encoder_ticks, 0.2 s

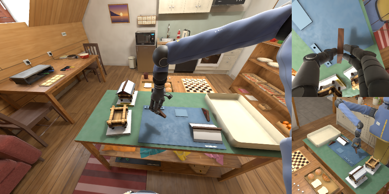R joints 116 27 -111 124 -71 15 42, 599 -79 981, -2 0 -100, -80 60 1, 13, tips 0 -19 176, 15 16 178, -15 16 178. Torso joints 652. Base. Camera 141 -30 1480, 76 5 -65, 4 -100 -2
3366,2351,783,3458,1239,2220,2529,13,0,-19,176,15,16,178,-15,16,178,652,0,0,2048

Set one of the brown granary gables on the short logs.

3364,2294,807,3445,1249,2234,2482,0,0,-6,171,15,7,174,-15,6,174,652,0,0,2048
